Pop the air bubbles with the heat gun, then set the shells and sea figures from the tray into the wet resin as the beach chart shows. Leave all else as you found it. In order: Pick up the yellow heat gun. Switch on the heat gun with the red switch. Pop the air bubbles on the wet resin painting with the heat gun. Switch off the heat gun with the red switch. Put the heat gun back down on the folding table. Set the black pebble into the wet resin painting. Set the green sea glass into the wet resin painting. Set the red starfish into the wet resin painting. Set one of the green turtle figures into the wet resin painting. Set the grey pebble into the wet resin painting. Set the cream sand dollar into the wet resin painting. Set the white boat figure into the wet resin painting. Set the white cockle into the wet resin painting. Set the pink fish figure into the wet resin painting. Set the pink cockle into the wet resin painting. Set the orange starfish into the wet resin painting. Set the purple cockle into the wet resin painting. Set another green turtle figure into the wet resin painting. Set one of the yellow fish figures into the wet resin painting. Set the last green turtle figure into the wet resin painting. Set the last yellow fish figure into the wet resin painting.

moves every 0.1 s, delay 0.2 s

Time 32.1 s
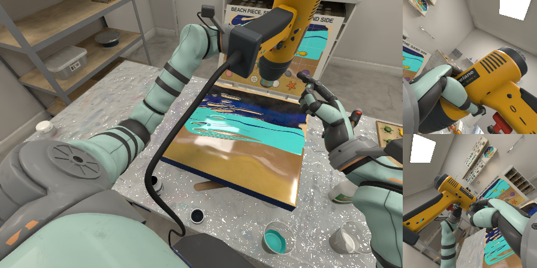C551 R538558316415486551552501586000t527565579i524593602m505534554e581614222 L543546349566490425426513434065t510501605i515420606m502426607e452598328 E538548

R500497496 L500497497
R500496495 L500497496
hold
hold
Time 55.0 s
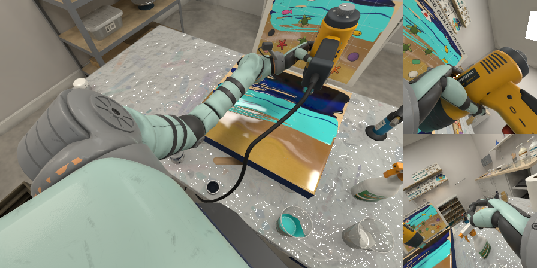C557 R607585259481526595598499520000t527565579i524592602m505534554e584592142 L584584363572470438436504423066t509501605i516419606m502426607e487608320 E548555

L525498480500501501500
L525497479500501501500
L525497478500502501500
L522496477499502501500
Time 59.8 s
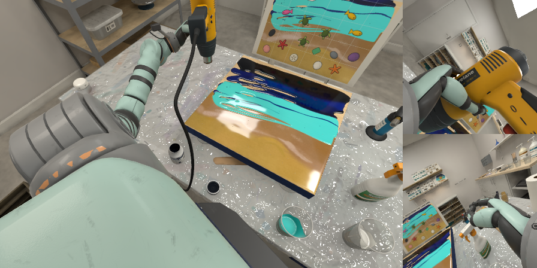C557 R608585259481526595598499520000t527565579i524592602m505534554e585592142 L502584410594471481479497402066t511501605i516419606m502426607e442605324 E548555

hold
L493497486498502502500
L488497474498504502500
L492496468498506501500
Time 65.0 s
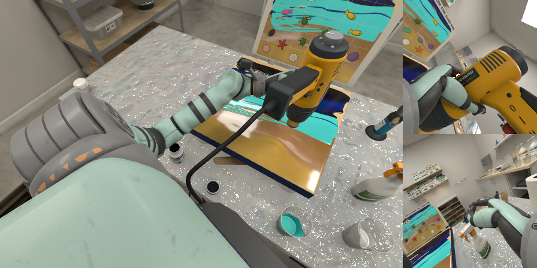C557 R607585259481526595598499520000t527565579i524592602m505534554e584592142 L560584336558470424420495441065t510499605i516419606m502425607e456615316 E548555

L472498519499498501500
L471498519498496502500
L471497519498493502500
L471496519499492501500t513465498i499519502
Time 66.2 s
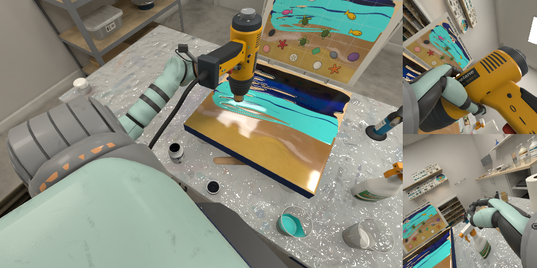C557 R608585259481526595598499520000t527565579i524592602m505534554e585592142 L525584362575471441437493423066t510500605i516419606m502425607e435611312 E548555

L472497518498492501500
L473497518498492501500
L473497518498493501500
L472497517498493502500
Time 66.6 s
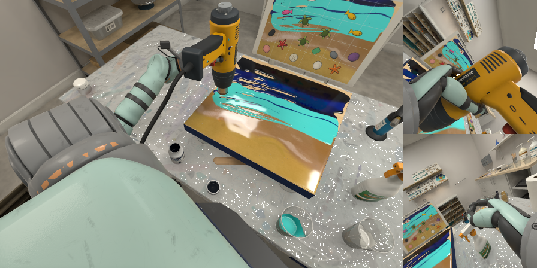C557 R608585259481526595598499520000t527565579i524592602m505534554e585592142 L513584371582471450446493416066t510500605i516419606m502425607e430609310 E548555

L472498517499493502500
L473497517499493501500
L473496517498493501500
L473496517498493501500
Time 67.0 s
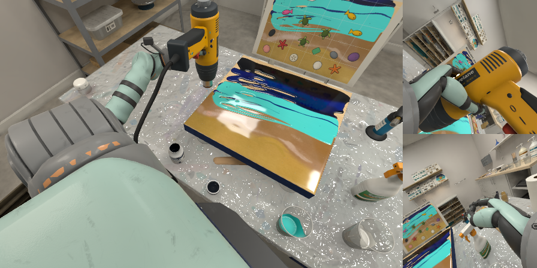C557 R608585259481526595598499520000t527565579i524592602m505534554e585592142 L501584380587473459456492411066t510500605i516419606m502425607e426607310 E548555

L475497516498494501500t512464498e499498503
L485497509498496501500
L496497502
hold
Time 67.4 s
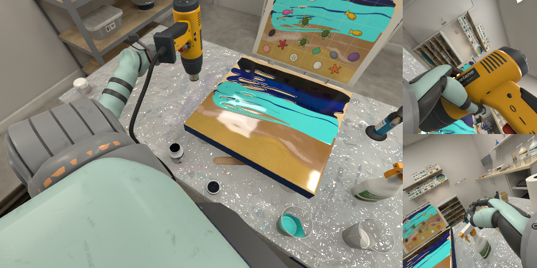C557 R608585259481526595598499520000t527565579i524592602m505534554e585592142 L489584389591473468464492407066t510500605i516419606m502425607e425606310 E548555

hold
hold
hold
hold
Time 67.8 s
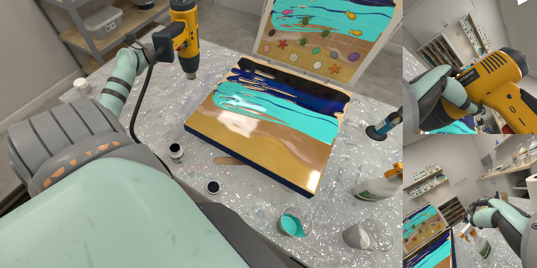C557 R608585259481526595598499520000t527565579i524592602m505534554e585592142 L488584390591473469466492406066t509500605i516419606m502425607e425606310 E548555

L495498489497503501500
L491498479496507501500e493502491
L495498474497508501500
L504497472497508501500
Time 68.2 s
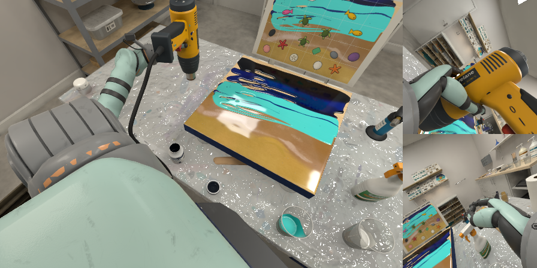C557 R608585259481526595598499520000t527565579i524592602m505534554e585592142 L487584387590473466463490408066t509500605i516419606m502425607e423607308 E548555

L515497474497508501500
L523498477497507501500
L527498479498507500500
L528497479498506500500
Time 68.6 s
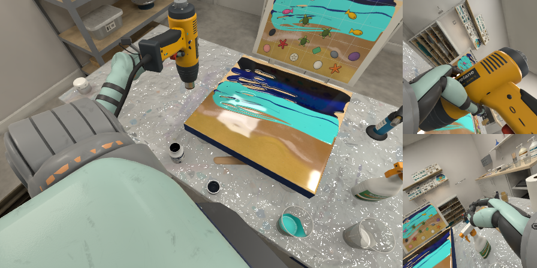C557 R608584259481526595598499520000t527565579i524592602m505534554e585592142 L489584377586473458453488412066t509500605i516419606m502425607e422607305 E548555

L527497480498506500500
L527497480499507500500
L528497479499508500500
L528497479498508500500
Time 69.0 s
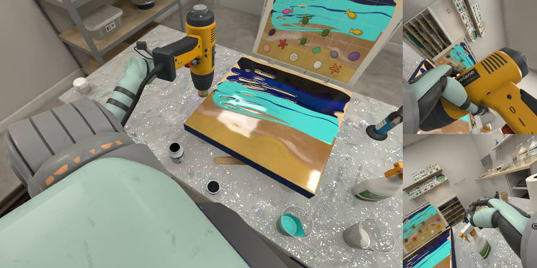C557 R608584259481526595598499520000t527565579i524592602m505534554e585592142 L500584368582471450445488417066t509500605i516419606m502425607e425610304 E548555

L527497480498508500500
L526498480498508501500t515464498
L527497480498508501500
L527497480499508500500
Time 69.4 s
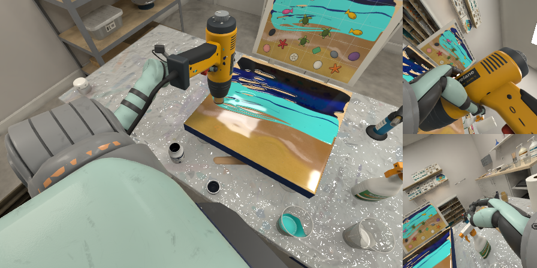C557 R608584259481526595598499520000t527565579i524592602m505534554e585592142 L513584359574470440435489425066t509500605i516419606m502425607e429612305 E548555

L527497480499508500500
L528496479498507501500
L528496479498507501500
L527497479499508501500
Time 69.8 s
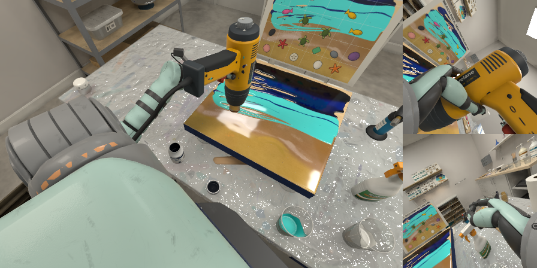C557 R607584259481526595598499520000t527565579i524592602m505534554e585592142 L526584349565469431425489435066t510500605i516419606m502425607e437614308 E548555

L527498479499508501500
L528498480498507501500
L527497480499506501500
L527497479499504501500
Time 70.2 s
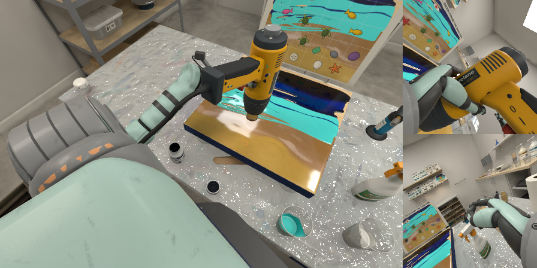C557 R607584259481526595598499520000t527565579i524592602m505534554e585592142 L537584341557468424418490443066t510500605i516419606m502425607e442615311 E548555

L526497479499502501500e520504498
L526497478500502501500
L526497477500502501500
L525498478499502501500
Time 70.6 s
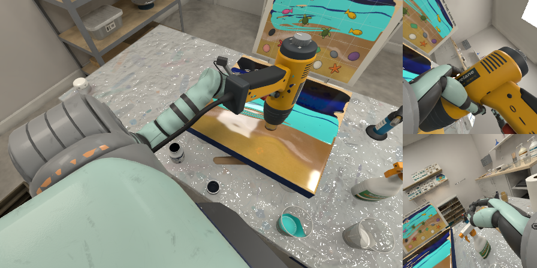C557 R607584259481526595598499520000t527565579i524592602m505534554e585592142 L550584331550467420414491450066t510500605i516419606m502425607e454617310 E548555

L526497479499502501500
L527497479e518499504
L527498480500501502500
L526498480500502501500
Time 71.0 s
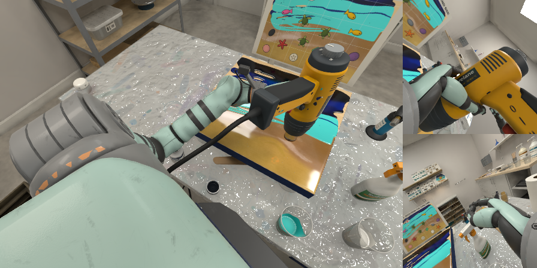C557 R607585259481526595598499520000t527565579i524592602m505534554e585592142 L562584322547467418412492453066t510500605i516419606m502425607e462618310 E548555

L525497480500502501500
L525497480500502502500
L523497478499503502500
L518497476498504501500
